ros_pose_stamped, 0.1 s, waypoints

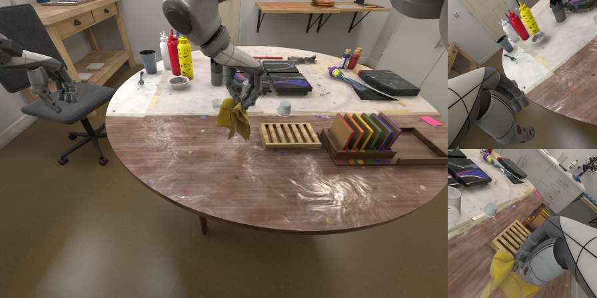R 614 8 152, 0 0 -100, 29 -96 1, 0, tips 18 46 132, 24 61 135, 6 61 134, -11 57 131. L 569 459 149, 0 0 -100, -100 -1 0, 34, tips 15 -26 134, 25 -76 135, 7 -76 135, -11 -76 131. Base. Head 5 42. Camera 138 10 412, 74 6 -67, 9 -100 0
right_pose: {position: {x: 0.6143, y: 0.0078, z: 0.1517}, orientation: {x: 0.989, y: 0.146, z: 0.002, w: 0.003}}
right_gripper: {position: 0.0000}
right_thumb: {thumb_x: 0.0180, thumb_y: 0.0459, thumb_z: 0.1318}
right_index: {index_x: 0.0236, index_y: 0.0613, index_z: 0.1347}
right_middle: {middle_x: 0.0059, middle_y: 0.0608, middle_z: 0.1343}
right_ring: {ring_x: -0.0112, ring_y: 0.0567, ring_z: 0.1314}
left_pose: {position: {x: 0.5688, y: 0.4593, z: 0.1491}, orientation: {x: -0.709, y: 0.705, z: 0.000, w: 0.000}}
left_gripper: {position: 0.0336}
left_thumb: {thumb_x: 0.0145, thumb_y: -0.0260, thumb_z: 0.1342}
left_index: {index_x: 0.0247, index_y: -0.0759, index_z: 0.1355}
left_middle: {middle_x: 0.0065, middle_y: -0.0757, middle_z: 0.1352}
left_ring: {ring_x: -0.0115, ring_y: -0.0765, ring_z: 0.1313}
base: {forward: 0.0000, left: 0.0000, turn_left: 0.000}
head: {pan: 0.087, tilt: 0.732}

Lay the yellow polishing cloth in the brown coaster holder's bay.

right_pose: {position: {x: 0.5828, y: -0.0322, z: 0.1492}, orientation: {x: 0.959, y: 0.282, z: 0.000, w: 0.003}}
right_thumb: {thumb_x: 0.0209, thumb_y: 0.0724, thumb_z: 0.1179}
right_index: {index_x: 0.0216, index_y: 0.0423, index_z: 0.1267}
right_middle: {middle_x: 0.0058, middle_y: 0.0517, middle_z: 0.1302}
right_ring: {ring_x: -0.0112, ring_y: 0.0573, ring_z: 0.1314}
left_pose: {position: {x: 0.5689, y: 0.4596, z: 0.1494}, orientation: {x: -0.710, y: 0.705, z: 0.000, w: 0.001}}
left_gripper: {position: 0.0331}
left_thumb: {thumb_x: 0.0148, thumb_y: -0.0262, thumb_z: 0.1345}
left_index: {index_x: 0.0247, index_y: -0.0750, index_z: 0.1356}
left_ring: {ring_x: -0.0114, ring_y: -0.0758, ring_z: 0.1313}
base: {forward: -0.0002, left: 0.0006, turn_left: 0.000}
head: {pan: 0.100, tilt: 0.732}
